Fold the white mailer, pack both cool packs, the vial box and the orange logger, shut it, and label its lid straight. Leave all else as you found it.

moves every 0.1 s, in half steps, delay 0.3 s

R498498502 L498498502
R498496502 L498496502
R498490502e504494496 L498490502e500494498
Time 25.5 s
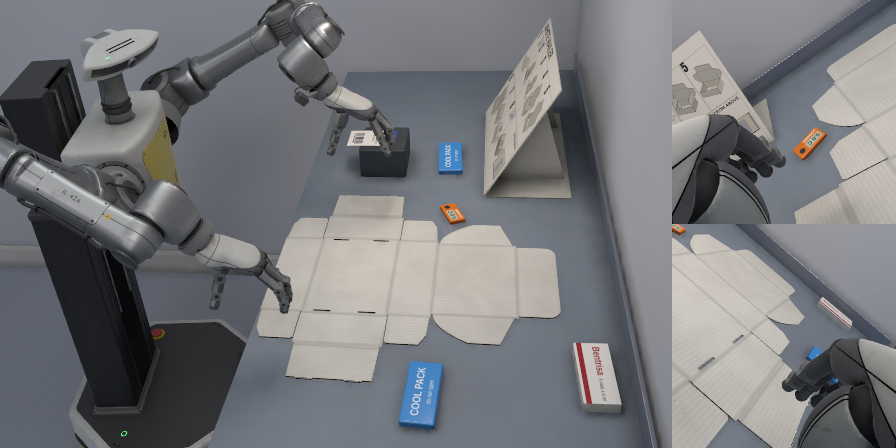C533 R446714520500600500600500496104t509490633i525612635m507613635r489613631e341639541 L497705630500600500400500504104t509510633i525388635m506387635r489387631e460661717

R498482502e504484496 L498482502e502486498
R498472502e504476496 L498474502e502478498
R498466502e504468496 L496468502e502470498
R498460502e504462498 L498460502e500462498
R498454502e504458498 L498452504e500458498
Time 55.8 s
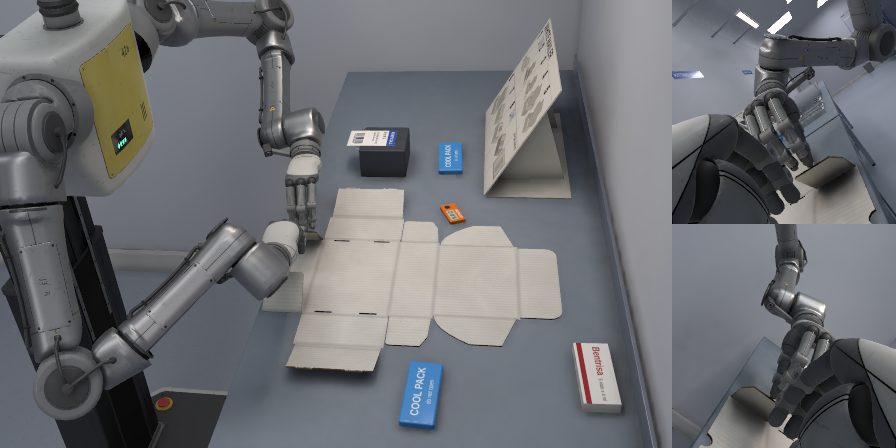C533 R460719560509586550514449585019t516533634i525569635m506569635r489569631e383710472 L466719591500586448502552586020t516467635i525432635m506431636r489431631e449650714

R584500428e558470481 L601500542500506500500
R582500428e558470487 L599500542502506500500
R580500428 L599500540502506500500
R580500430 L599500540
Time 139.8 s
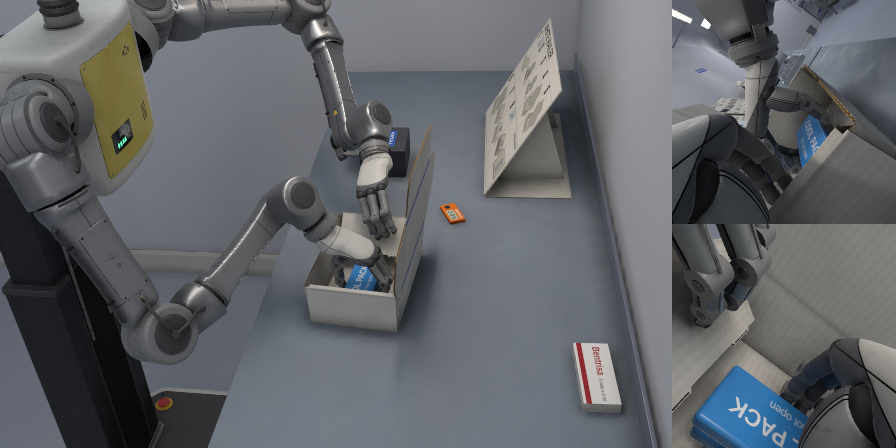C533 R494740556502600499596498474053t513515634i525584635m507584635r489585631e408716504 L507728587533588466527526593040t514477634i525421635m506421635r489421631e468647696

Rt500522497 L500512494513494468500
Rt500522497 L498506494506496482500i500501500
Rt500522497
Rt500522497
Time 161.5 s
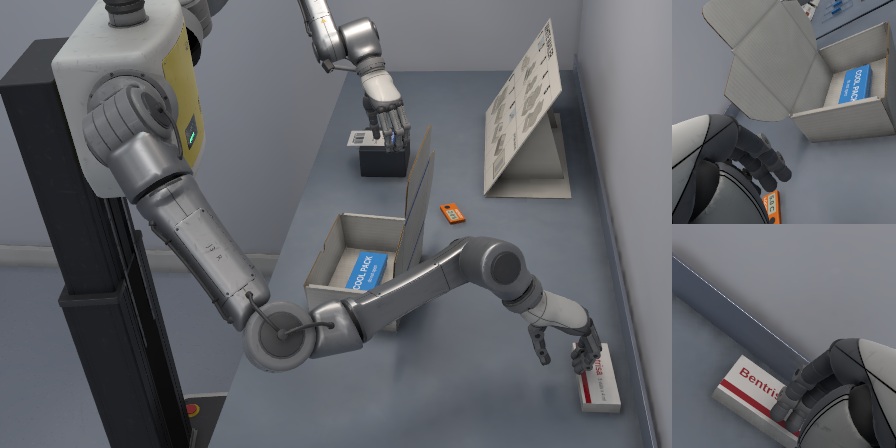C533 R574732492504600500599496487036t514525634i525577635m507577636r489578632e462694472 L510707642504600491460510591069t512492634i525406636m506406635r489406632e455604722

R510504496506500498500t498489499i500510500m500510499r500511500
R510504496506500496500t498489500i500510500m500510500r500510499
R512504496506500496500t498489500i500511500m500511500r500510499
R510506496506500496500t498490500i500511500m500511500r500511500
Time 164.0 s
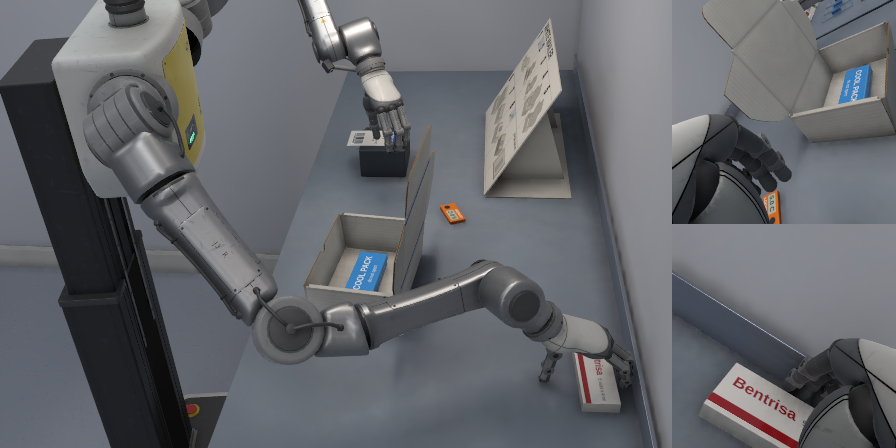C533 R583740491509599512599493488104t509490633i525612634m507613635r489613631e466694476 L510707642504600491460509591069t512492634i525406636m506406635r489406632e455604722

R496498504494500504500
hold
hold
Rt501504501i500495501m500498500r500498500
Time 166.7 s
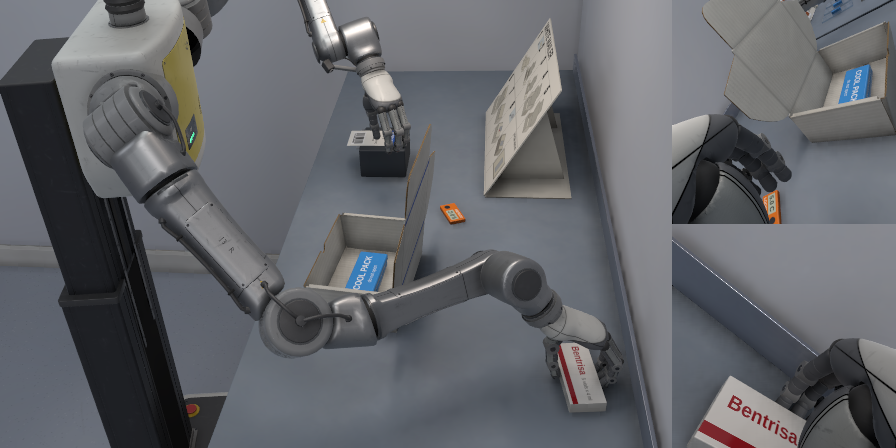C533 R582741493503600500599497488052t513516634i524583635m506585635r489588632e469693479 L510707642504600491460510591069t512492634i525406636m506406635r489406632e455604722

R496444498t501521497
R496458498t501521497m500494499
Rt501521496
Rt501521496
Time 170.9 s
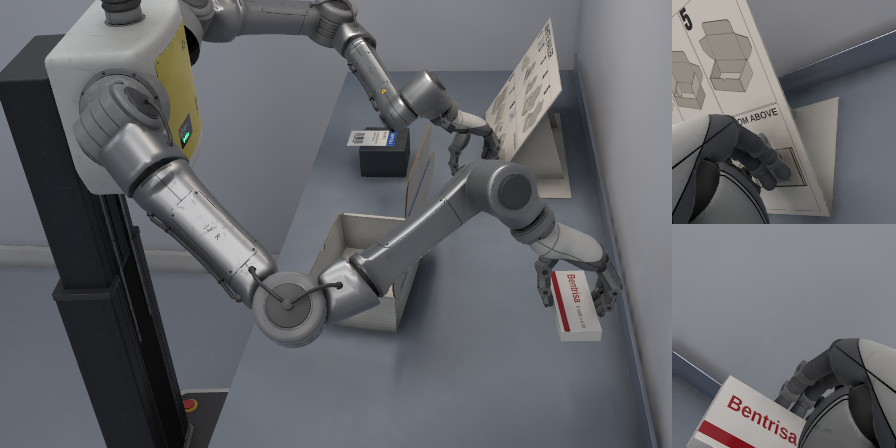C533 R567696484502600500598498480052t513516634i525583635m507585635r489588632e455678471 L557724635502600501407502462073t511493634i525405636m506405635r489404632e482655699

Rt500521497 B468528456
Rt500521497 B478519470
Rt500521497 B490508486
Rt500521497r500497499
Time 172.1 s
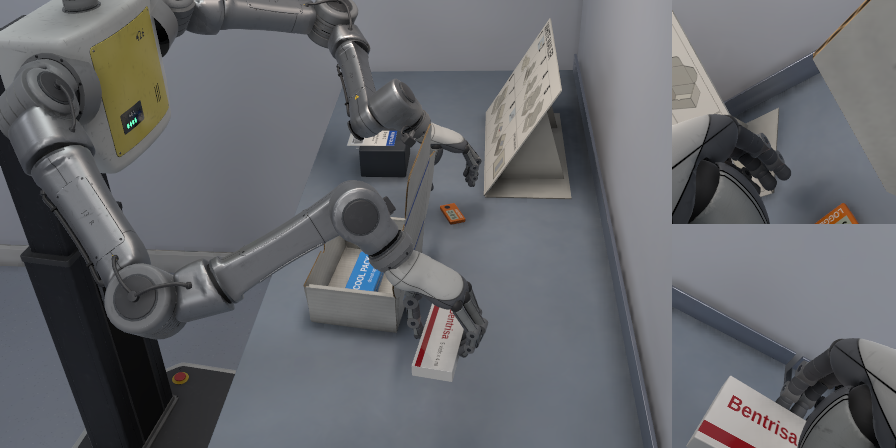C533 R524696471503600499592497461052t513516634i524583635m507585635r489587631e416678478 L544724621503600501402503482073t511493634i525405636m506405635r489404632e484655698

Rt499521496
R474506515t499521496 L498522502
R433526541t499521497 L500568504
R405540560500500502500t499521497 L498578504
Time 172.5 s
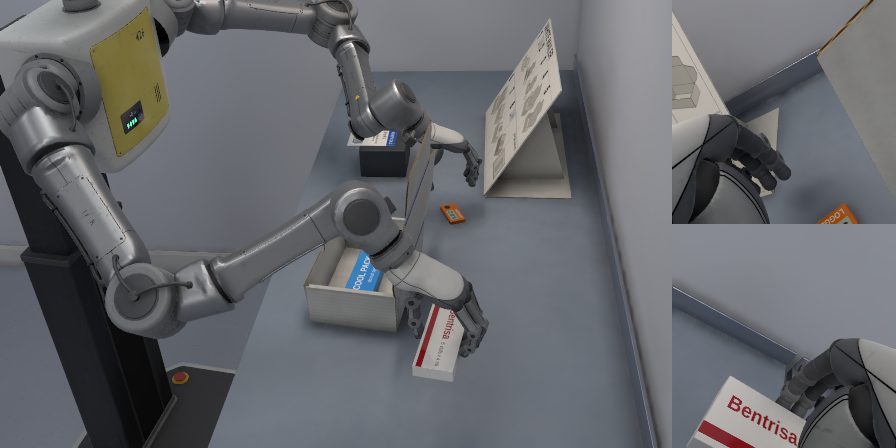C533 R524696471502600499592497461052t513516634i525583635m507585635r489587631e417678479 L545724621502600501402502481073t511493634i525405636m506405635r489404632e484655698

R396544570t499521497 L498542502
R400542576t499521497 L498508500
R406542584t499521497
R416536594502502504500t499521496
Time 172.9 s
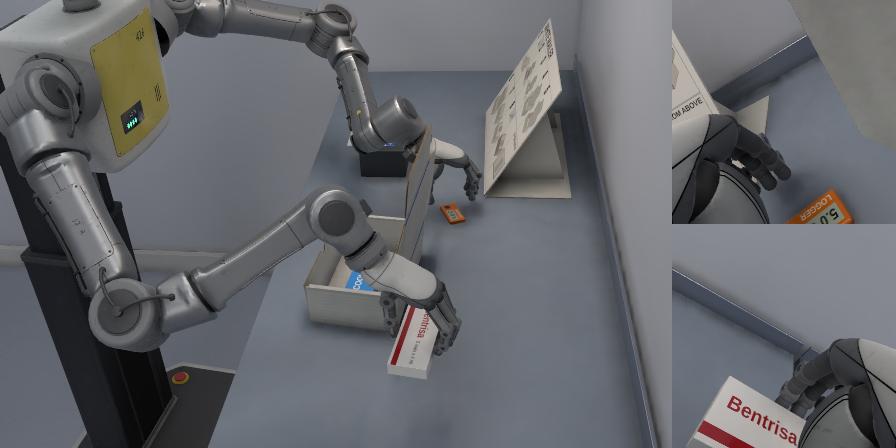C533 R510702480503600498592497461052t513515634i525583635m507585635r489587631e403689479 L545736621502600501402502482073t511493634i525405636m506405635r489404632e482663695

R430530605t499521496
R451520617t499521496e499536542
R477506626500498502500t499521497
R497496630500498500500t499521497
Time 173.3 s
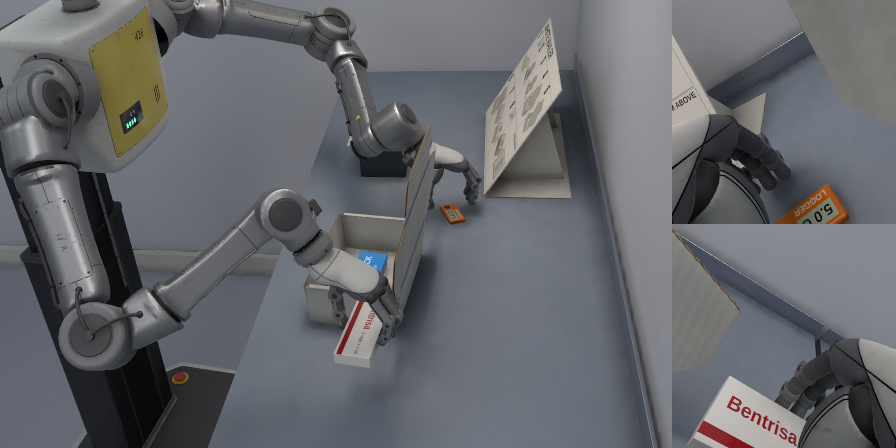C533 R494709495503600499592497460052t513515634i525583635m507585635r489587631e392697482 L545736621502600501402502481073t511493634i525405636m506405635r489404632e482663695

R509492632500496498500t499521497
R515494632498494492500t499521497
R517502630494492486500t499521497e545516565
R519516626494488484500t499521497e535514559
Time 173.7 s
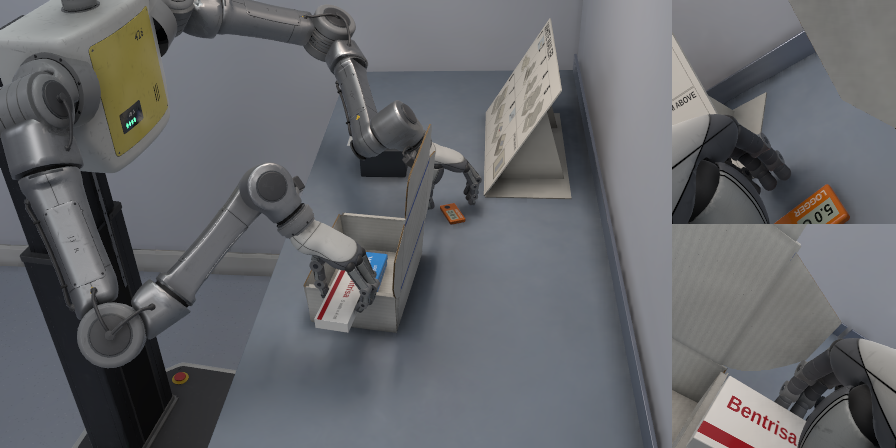C533 R488712520503600499592497460052t513515634i525583635m507585635r489587631e396705493 L545736621502600501402502481073t511493634i525405636m506405635r489404632e482663695

R523536619496486486500t499521496e523516557
R524562597500488498500t499521496e515516550
R521592564506492516500t499521496e513510542
R515592534510494522500t499521497
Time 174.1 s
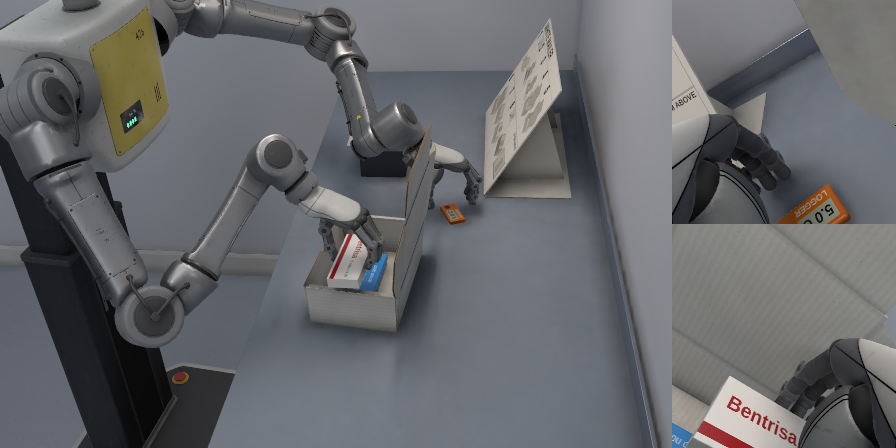C533 R493713551512599495594487467052t513515634i525583635m507585635r489587631e407709510 L545736621502600501402502481073t511493634i525405636m506405635r489404632e482663695

R506562512508498514500t499521497
R498530500t499521497
Rt499521497
Rt499521497
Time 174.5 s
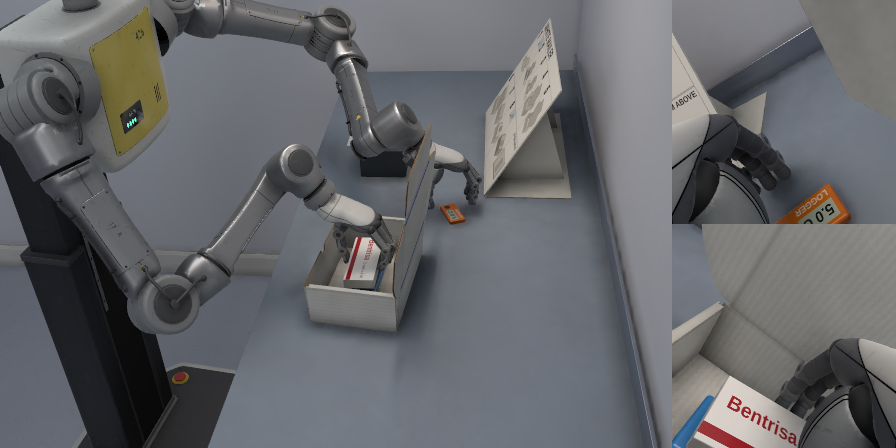C533 R497731564503600498596497472052t513515634i525583635m507585635r489587631e408711517 L545736621502600501402502481073t511493634i525405636m506405635r489404632e482663695

Rt499521497
R498502496t499521497
Rt499511499i499494500m500497500r500499500 L498506500500498500500t501496500i500503500m500503500r500503500
Rt500501500i500501500m500500501r500501500 L498522502500492500500t501492500i500507500m500507500r500506500e500512488
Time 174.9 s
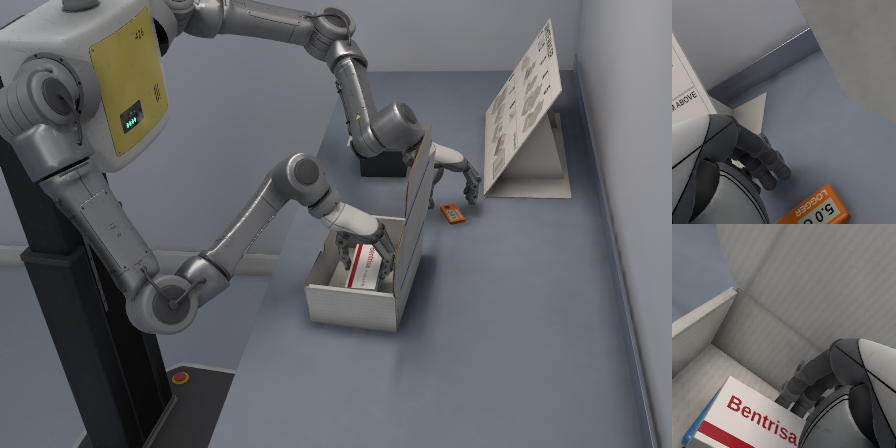C533 R497733564503600499596497472052t513516634i525583635m507585635r489587631e407712517 L545736621502600501402503481073t511493634i525405636m506405635r489404632e482663695

R498496496t500499500m500501500 L498528502500492500500t502490500i500509500m500510500r500509500e500514486
R498484496 L500518500t502489500i500510500m500511500r500510500
R496468498498500496500t500499500i500501500m500501499r500501500 L498506500500498498500t502490500i500510500m500511500r500511500
R492452500496500486500m500501500r500502500 L496500500t501491501i500511500m500511500r500511500
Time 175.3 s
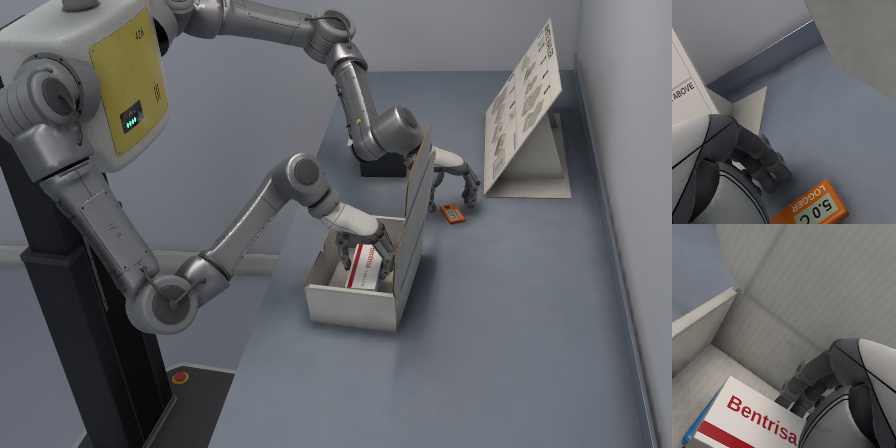C533 R497733564503600499596497472056t513514634i525585635m507586636r489588631e407712517 L545740622502600501403502478059t513486634i525411636m506411635r489410632e482665694

R490444502494500480500t499496500i500505500m500505500r500505500 Lt501491500i500511500m500510500r500511500
R490442502494500478500t499494500i500508500m500507500r500507500e502494488 Lt502490500i500511500m500510500r500511500
R488444478502498484500t499496500m500505500r500505500e491492468 L500502500t502489500i500511500m500511500r500511500
R481450434516496492500r500501500e465490439 Lt500495499i500502499m500500499r500504500
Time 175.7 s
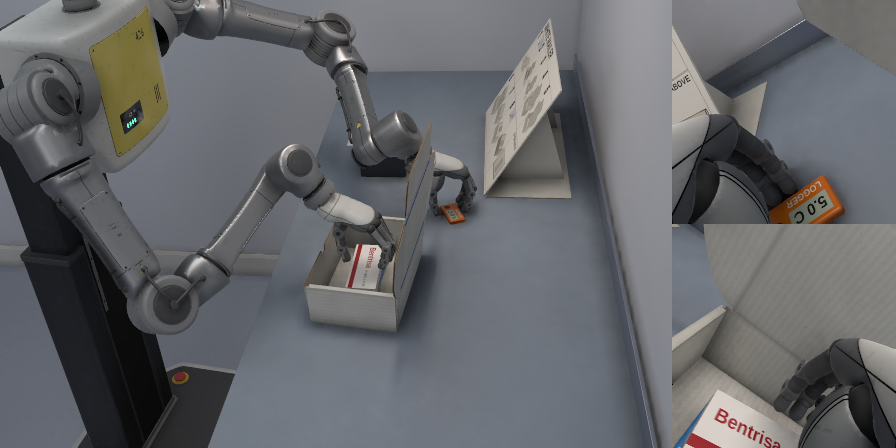C533 R496724564511599497595489472059t512512634i525586635m507589635r489591631e407711517 L545741622503600500403503477036t514477634i525425636m506426635r489424632e482665694

R478456400526494499500e444488417 Lt501486496i499504497m500500498r500502499
R476456387532494501500e436484413 Lt502477493i499507496m500502497r500499499
R476454387532494501500e434478415 L498496500t502478494i499509497m500504498r500502499
R478456390530494499500e434472419 L498484500t502479495i499512497m500506498r500504499
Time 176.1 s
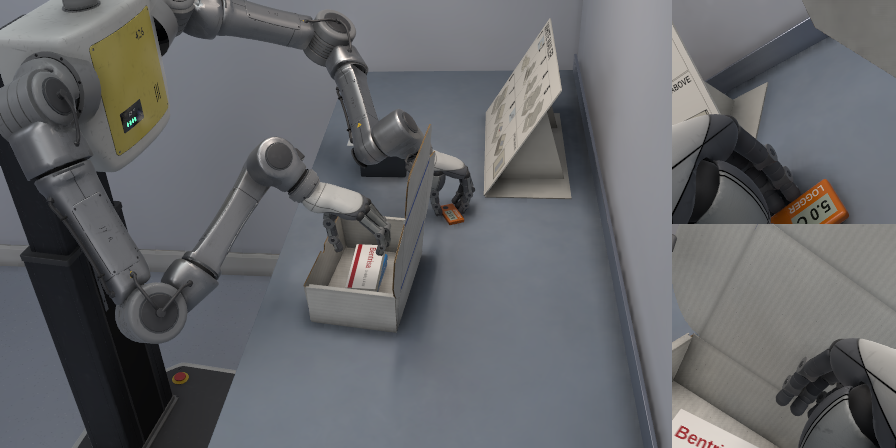C533 R494713553518598506595484473069t512508634i525593635m507593635r489595631e401709505 L545741622503600500403503477033t514477635i525428635m506428635r489431632e482665694

R480460388530494499500 L498464502t502480495m500507498r500504499
R482464388530494501500 L498444502t501480495
R486468412524496499500 L498448500t501480495
R493482456512500498500 L498474500t501480495
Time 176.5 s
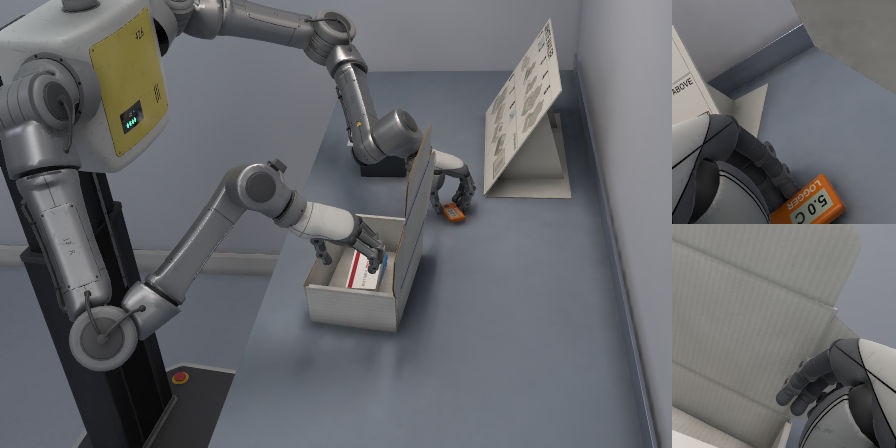C533 R490705533518595527596489474069t512508634i525593635m507593635r489595631e390706492 L545739622503600501403503477031t515474634i525427635m507427635r489431631e482665694

Lt501480495
R500500504 L500498502t501480495
Lt501480495
R498500502500500500500 Lt501480495
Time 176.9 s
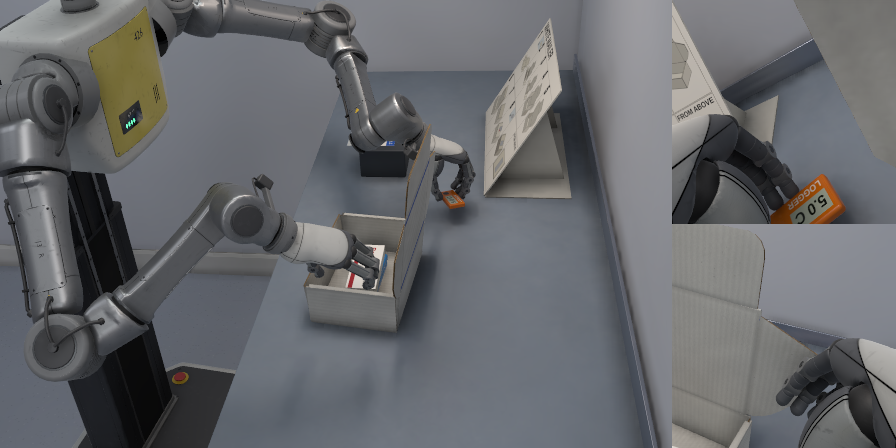C533 R488700518517590540597492475069t512508634i525593635m507593635r489595631e380699481 L545731622503600501403503477031t515474634i525427635m507427635r489432631e483661696

Lt501480495
L496496500t501480495
Lt501480495
R498498502 Lt501480495
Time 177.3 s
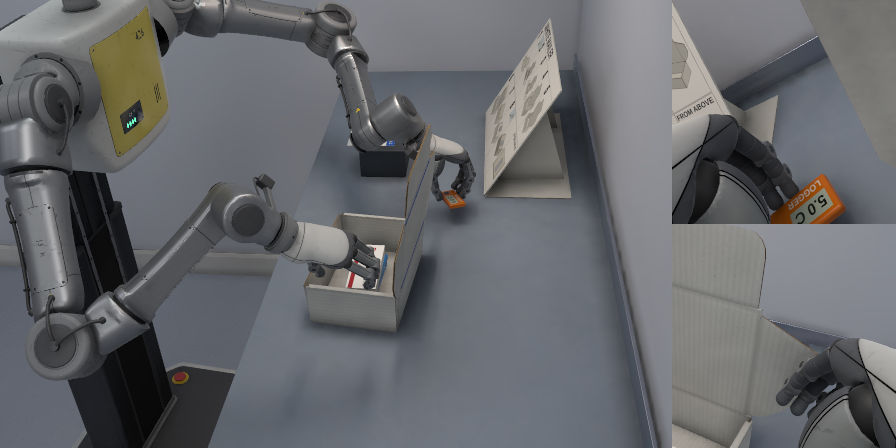C533 R488700519517590540597492475069t512508634i525593635m507593635r489595631e380700481 L545731622503600501403503477031t515474634i525427635m507427635r489432631e483661696

Lt501480495
Lt501480495
R498496492502500500500 L492494498500502500500t501480495
R499484454512498500500 L460472485500508498500t501480495e502488506
R502470412524494501500 L425450468500514494500t501480495e500484514
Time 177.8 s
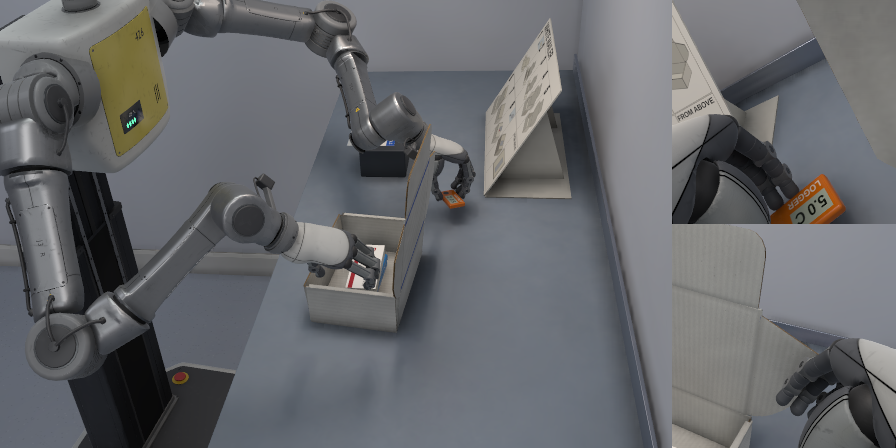C533 R488700519517590540597492475069t512508634i525593635m507593635r489595631e380700481 L545731622503600501403503477031t515474634i525427635m507427635r489432631e483661696

R506458390530494499500 L399446452500520490500t501480495e500494506
R514452388532494499500 L393458440500522490500t501480495e502506490
R522450392532494499500 L402462428500522492500t501480495e509514468
R526452403530496499500 L416462418500522492500t501480495e517514448
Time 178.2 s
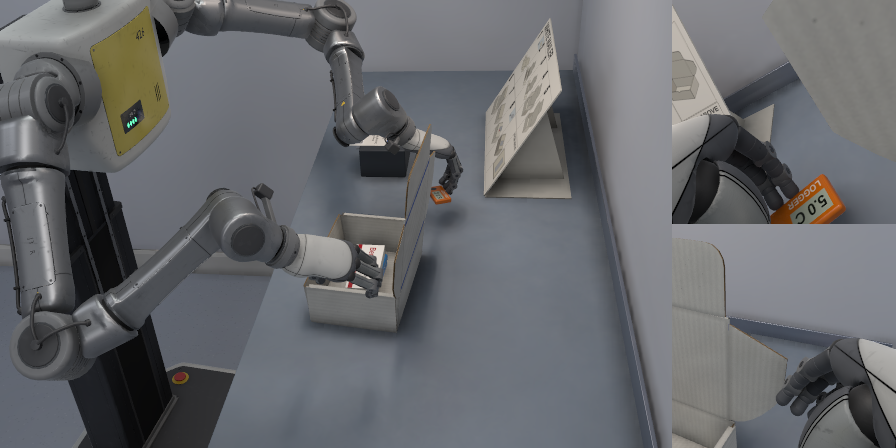C533 R489695505515583553597496478069t512508634i525593635m507593635r489595631e376693473 L532723616508600500401507486031t515474634i525427635m507427635r489432631e483658698

R517470438520498500500 L428470406500520492500t501480495e522516428
R504488478506500500500 L436478397500520492500t501480495e522518410
R498496500 L438490391500520492500t501480495e518522402
L440498391500522492500t501480495m499507498e512524400
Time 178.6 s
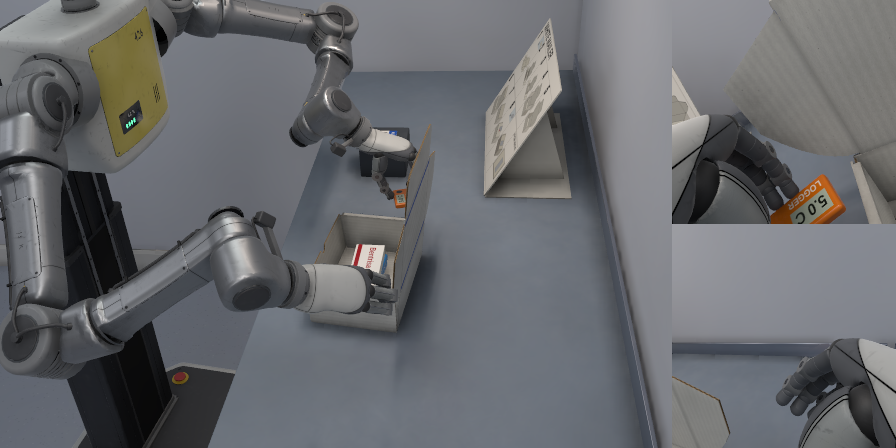C533 R494686486513571570598500481069t512508634i525593635m507593635r489595631e380684467 L514715599515599498401515501031t515474634i525427635m507427635r489432631e486661689

L442508391500524496500t501480495e506522402
L448520395500524502500t501480495e502518408
L464542415504520518500t501480495e498514430
L479560442507514532500t501480495e495512452
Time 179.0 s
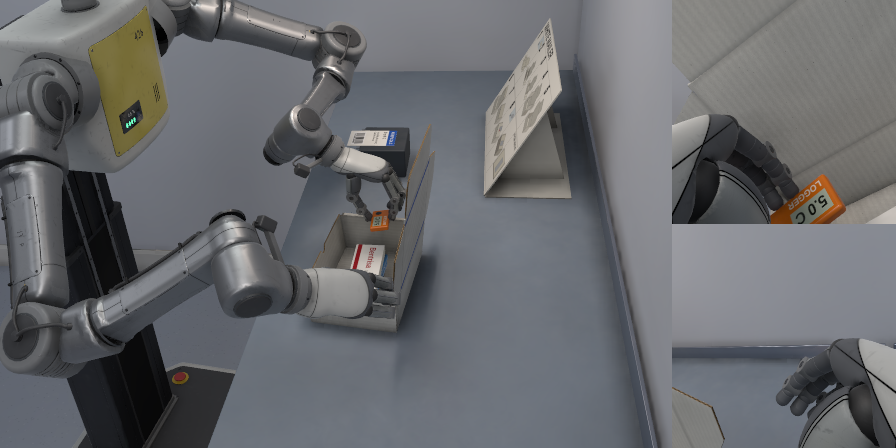C533 R493686486514571569598500481069t512508634i525593635m507593635r489595631e380684467 L502715575519598496403520517031t515474634i525427635m506427635r489432631e488666668

L491552472505508526500t501480495
L498534494t501480495
L500514504t501480495
Lt501480495
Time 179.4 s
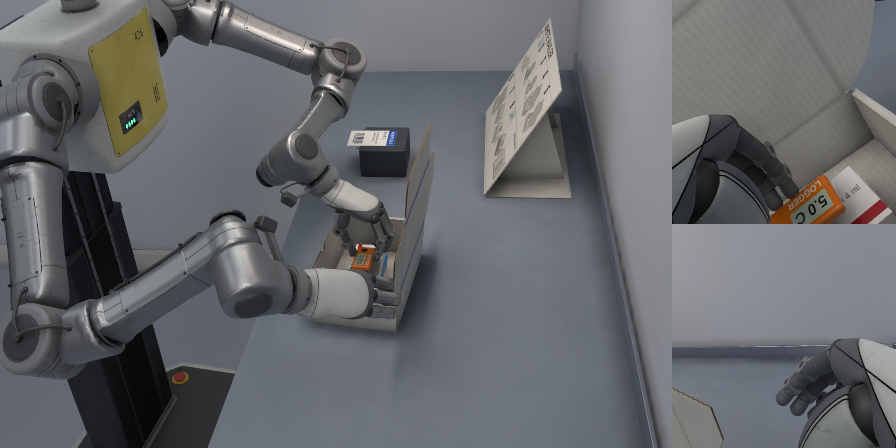C533 R494686485514571569598500481069t512508634i525593635m507593635r489595631e380684467 L497725561505600499404505527031t515474634i525427635m506427635r489432631e488668657

Lt501480495m500507497r500501500
Lt501480495
R504498508t500501500i500498500m500498500r500498500 Lt501485497i499509498m500506498
R525496541t501505500i500494500m500495500r500494500 Lt500495499i500503499m500502499r500501500
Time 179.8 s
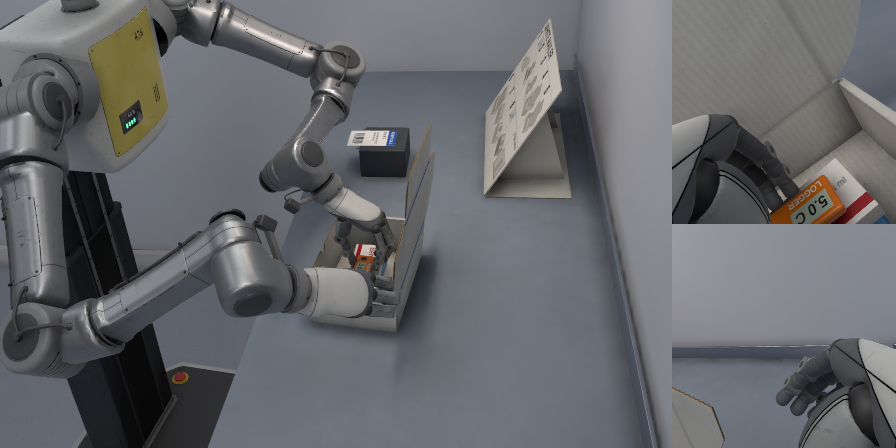C533 R493686486514571569598500481069t512508634i525593635m507593635r489595631e380684467 L496727561503600499404503528031t515474634i525427635m506427635r489432631e487670656

R548496577t501508500i500491500m500492500r500491500 Lt500500499i500499500m500499500r500499500
R562498595t502510500i500490500m500490500r500490500 L500490504t500500499
R558498591t502511500i500490500m500489500r500490500 L498478504t500500499i500499500m500499500r500498500
R535496559t502510500i500490500m500489500r500490500 L494466502496500492500t500500501i500499500m500499500r500498500
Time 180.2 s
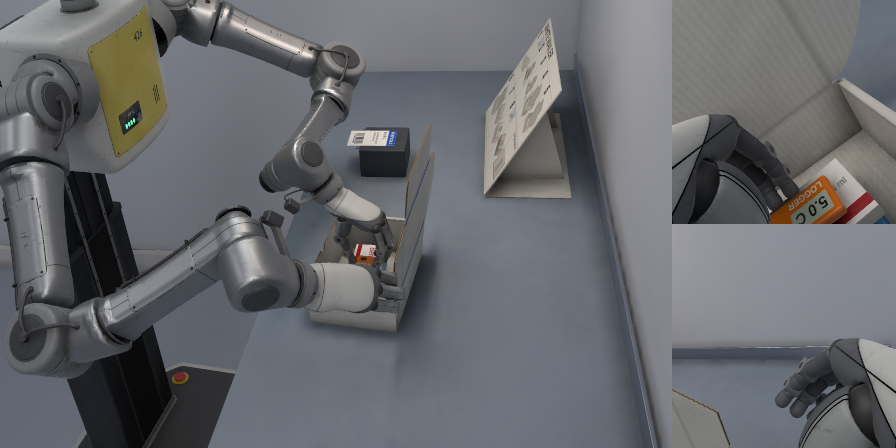C533 R497686490514571569598500481062t512511634i525589635m507590635r489590631e382684468 L496727561503600499404503528032t514476634i525427635m506427635r489432631e487670656

R510496522t501509500i500495500m500495500r500495500 L488464502494500482500t500502501i500497500m500497500r500496500
Rt500503500i500496500m500496500r500495500 L486464504494500478500t499506500i500493500m500492500r500491500e504492496
Rt500503500 L490464512492500480500t499508500i500490500m500489500r500488500
Rt500503499i499497499m500498499r500498500 L509458550484502496500t498510500i500489500m500489500r500487501
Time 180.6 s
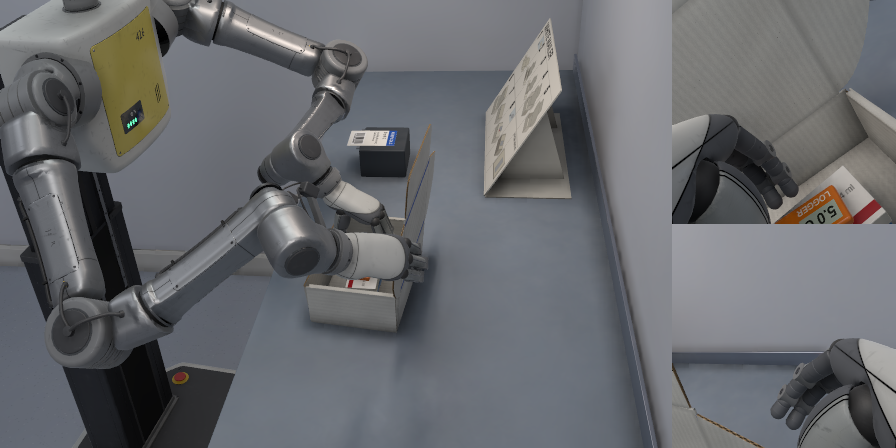C533 R507686505513571569598500481036t514524634i525576635m507576635r489577631e394687473 L496723561507600498404507528035t514477634i525425635m506426635r489430631e487669657

Rt500501500i500499500m500499500 L528452595476506511500t499508500i499491500m500491500r500487500e501470644
R500498508 L539448621470508517500t499504500e488452682
L541448623468508519500e468444685
Ri500501500 L544446617468506521500i500499500e450438681
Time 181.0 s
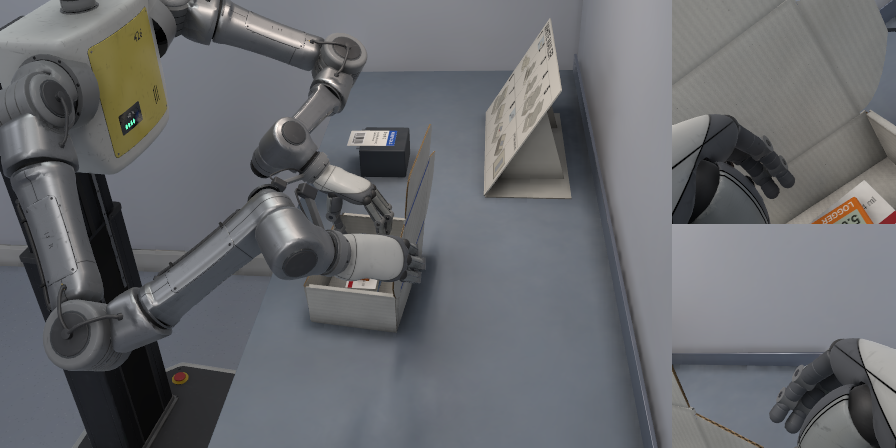C533 R507686505514571569598500481029t515528634i525573635m507574635r489574631e394687474 L497715567515598489405517528057t513486634i525413635m506413635r489415632e488668662

L550446613468506521500e438426665
L558448607468508519500e433418641
L568450601470508519500e436414615
L582450586470506519500e454418573
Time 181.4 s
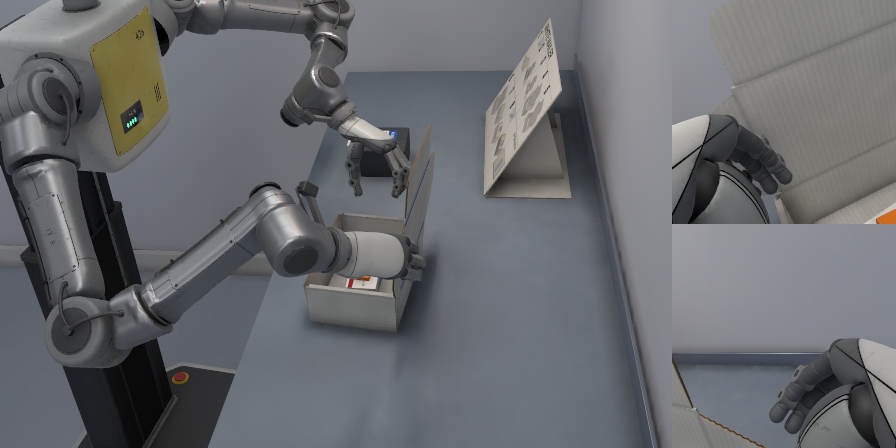C533 R507686506514571569598500481030t515527634i525574635m507573635r489574631e394687474 L505704591500594467405510529064t512489634i525410635m506409635r489409631e482656700

L597446562468506519500e481420534
L602448512466506519500e520430486
L595456468468506517500e549444449
L561472465480502512500e543468453
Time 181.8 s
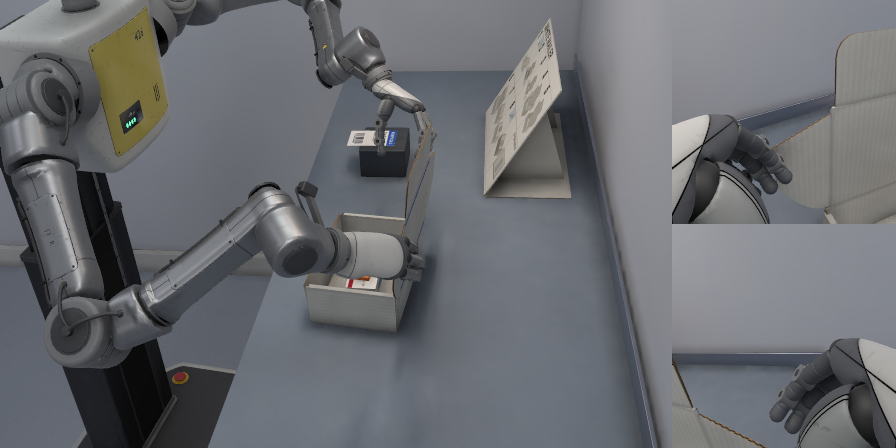C533 R507686506514571569598500481030t515527634i525574635m507573635r489574631e394687474 L520693609485584448406504533064t512489634i525409635m506409635r489409631e470639724

L524486485
hold
hold
L496498504500500498500
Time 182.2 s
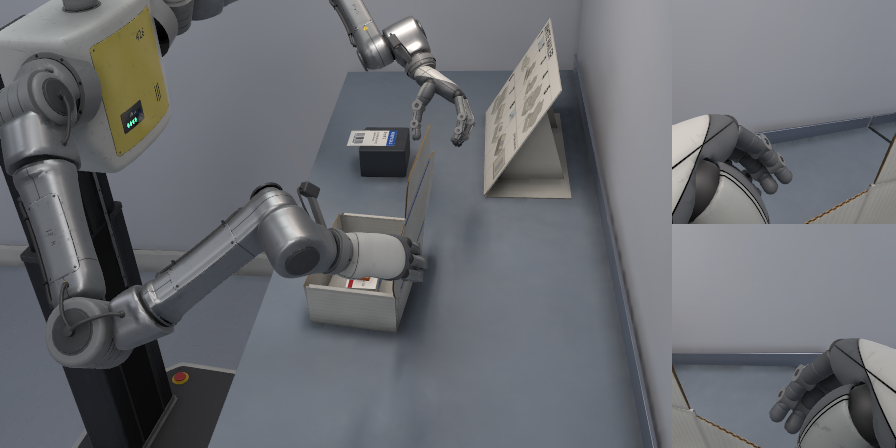C533 R508686505513571569598500481030t515527634i525574635m507573635r489574631e394687474 L536686605473570434407499537064t512489634i525409635m506409635r489409631e476626719

hold
R500500498
L498498498
hold
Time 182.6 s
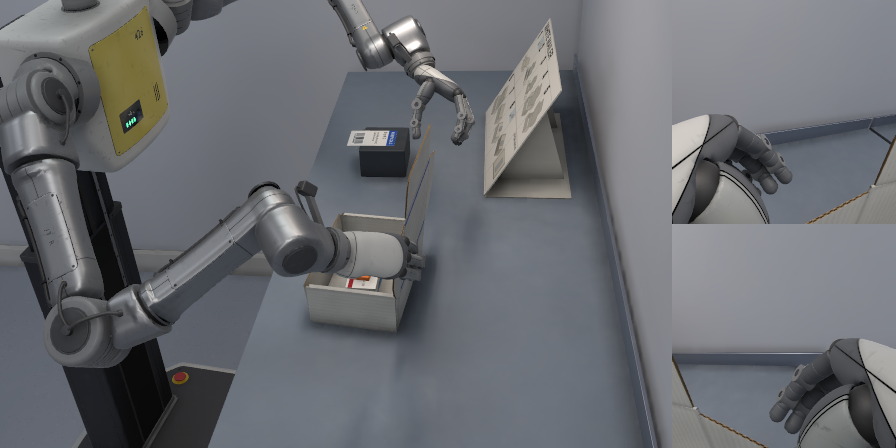C533 R507686506514571569598500481030t515527634i525574635m507573635r489574631e394687474 L536686605474571434407500536064t512489634i525409635m506409635r489409631e476627719

hold
hold
hold
R502518518t501504500i500497500m500496500r500497500 L490518484t501496500i500503500m500503500r500504500
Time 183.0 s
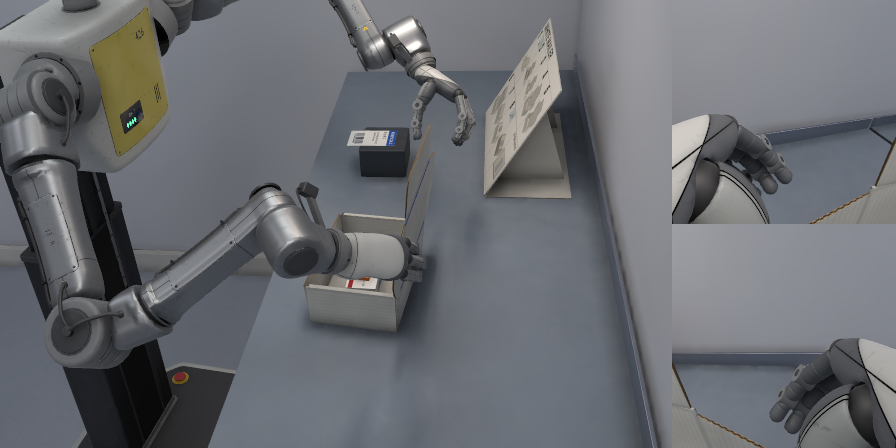C533 R507686505514571569598500481030t515527634i525574635m507573635r489574631e394687474 L536686605474571434407500536064t512489634i525409635m506409635r489409631e476627718

R505536538t501505500i500495500m500495500r500496500e511530528 L481536466t501495500i500505500m500505500r500505500
R507542544500498500500t501505500m500495500r500496500 L479544462500498500500t501495500i500505500m500505500r500505500
R507534538t501504500i500495500m500495500r500496500 L485536468t501496500i500505500m500505500r500505500
R502520522t501504500i500495500m500495500r500496500 L488520480t501496500i500505500m500505500r500505500
Rt501504500i500495500m500495500r500496500 Li500505500m500505500r500505500
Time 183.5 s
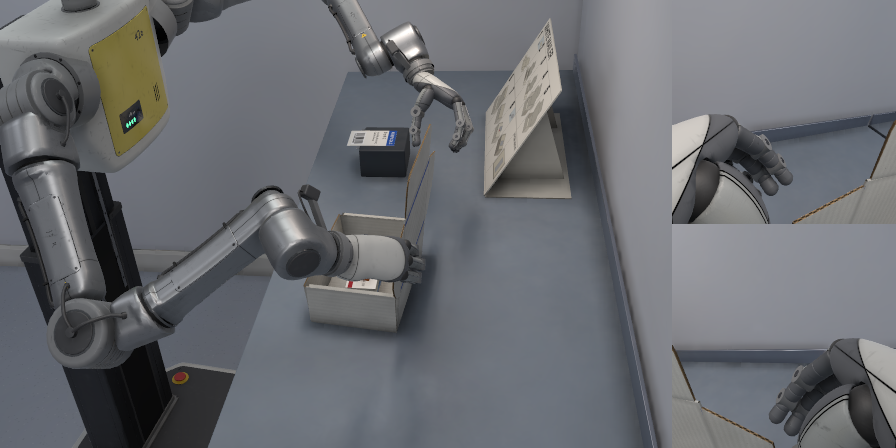C533 R508690509514571569598500481024t515530634i525571635m507570635r489572631e394690476 L534689602474571434407500536058t513486634i525412635m506412635r489412631e477633717

R496498500t501504500i500495500m500494500r500495500 Lt501496500i500505500m500505500r500505500
R496498500500502500500t501504500i500495500m500494500r500495500 L496498500500498500500i500505500m500505500r500505500
R492500504500514500500t501504500i500495500m500494500r500495500 L490500500500486500500t501496500i500505500m500505500r500505500
R486498506500528500500t501504501i500494500m500495500r500495500 L484500502500474500500t501496500i500505500m500505500r500505500
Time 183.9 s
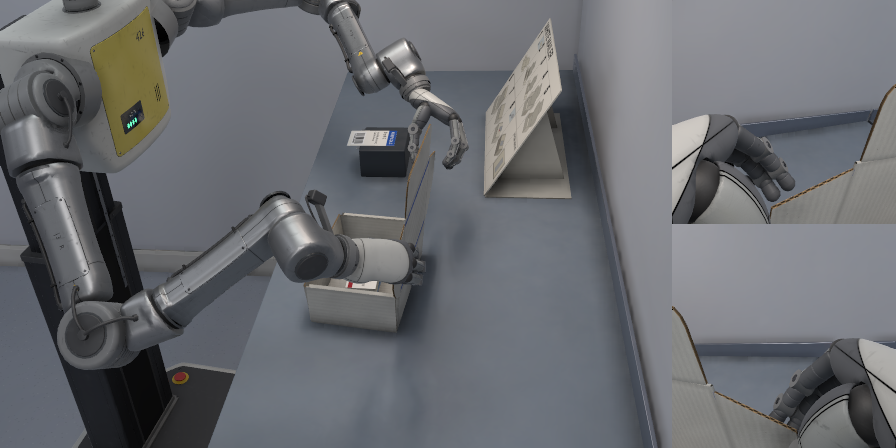C533 R509695514513571569598500481011t516536634i525564635m507563636r489566631e395693479 L532694597475571434407500536046t513481634i525419635m506419635r489419631e477641715

R480496510500534498500t501504500i500494499r500495500 L480498506500466500500i500505500m500505500r500505500
R480496512500536498500t501505500i500496500m500499499r500495500 L478496506500464500500t501496500i500505500m500505500r500505500
R480498512500536500500t500505498i499498499m499497498r500494500 L476498501498464500500t501496500i500505500m500505500r500505500
R480498514500536500500t501509496i498496498m499495497r500494500 L476498497498464498500t501496500i500505500m500505500r500505500
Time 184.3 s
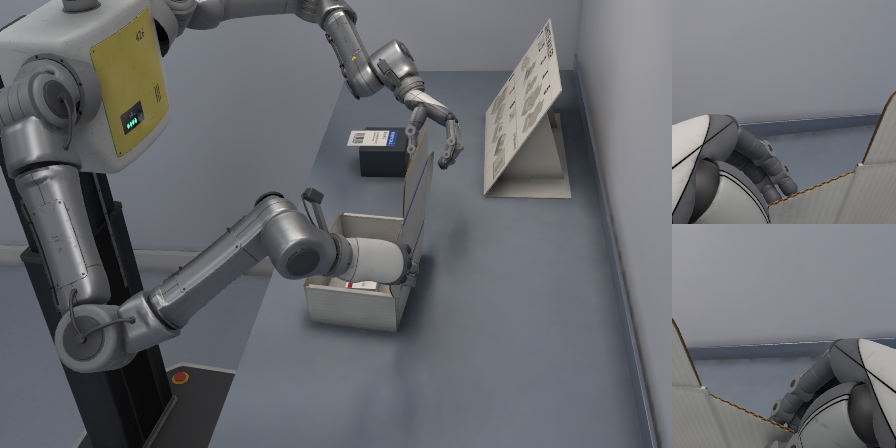C533 R508695514520571567596500472002t517540635i525559636m507557636r489560631e392696481 L531695597481571432404500527036t514477634i525425635m506425635r489425631e474649717

R480498518500536500500t501513495i498495497m499494497r500498499 L474498497500464498500t501496500i500505500m500505500r500499500
R480496520500534500500t501513495i499496498m500495498r500497499 L472498495500464500500t501496500i500505500m500505500e497546472
R480496522500534500500t501513496i500497499 L470498491500464500500t501496500i500505500m500505500r500499500
R479496524502536500500t501513496r500497498 L468498489500466500500t501496501i500505500m500500499
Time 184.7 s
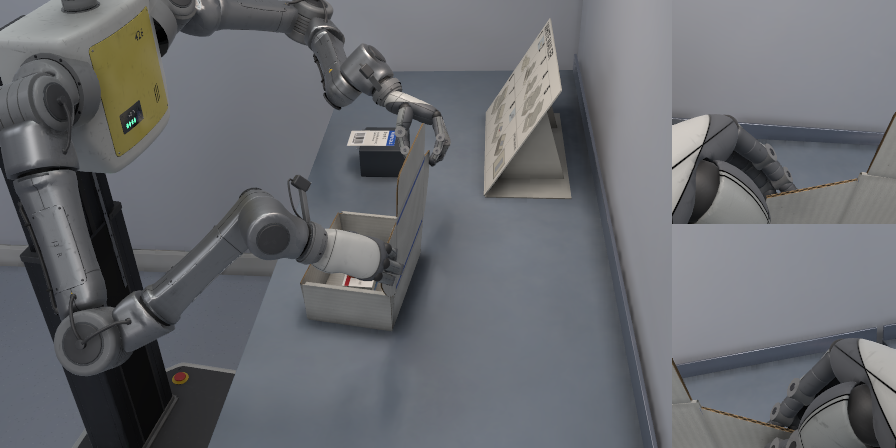C533 R505695516537571560585500448000t517540635i525556635m506557636r489555632e388705490 L528694598500571429400500501025t515472634i525431636m506431635r489430631e469663716

R481496528502536500500t501513496i500498499r500495498 L468498485500466500500t501496501i500506500m500499500
R483496532500536500500t501513496m499493497r500496498 L468498481500464500500t501496500i500506500m500498500
R485496536500536500500t501513496 L466498477502464500500t501494500i500506500e516546422
R487496540500536500500t501513496i499499500 L467498471502464500500t501494500e518542412
